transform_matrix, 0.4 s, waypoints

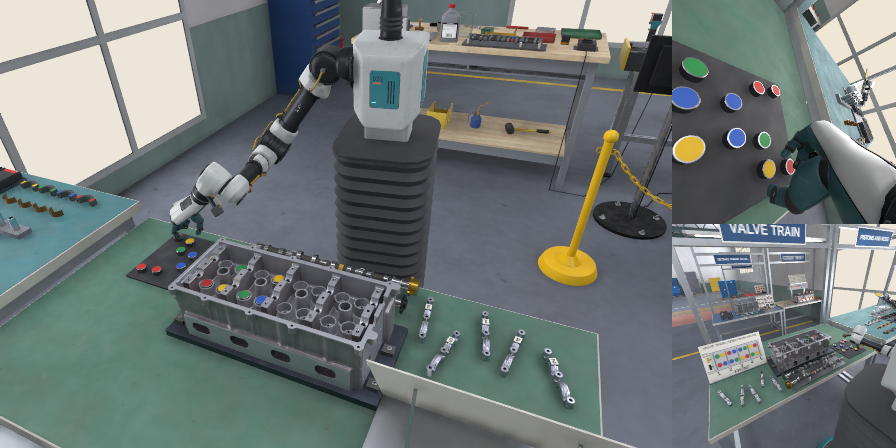R 386 -541 44, -23 -18 -96, 62 -78 0, 24, tips 15 19 124, 15 74 125, 6 43 74, -10 40 66, -22 39 60. Base. Camera 1360 218 853, -79 -23 -57, -27 96 -3
matrix: 0.747 0.624 -0.229 0.386 0.596 -0.781 -0.184 -0.541 -0.294 0.001 -0.956 0.044; gripper: 0.024; thumb: 0.015 0.019 0.124; index: 0.015 0.074 0.125; middle: 0.006 0.043 0.074; ring: -0.010 0.040 0.066; little: -0.022 0.039 0.060
base: 0.000 0.000 0.000

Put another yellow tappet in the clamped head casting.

matrix: 0.747 0.625 -0.229 0.387 0.597 -0.781 -0.184 -0.544 -0.294 0.001 -0.956 0.018; gripper: 0.025; middle: 0.006 0.044 0.074; little: -0.021 0.039 0.060
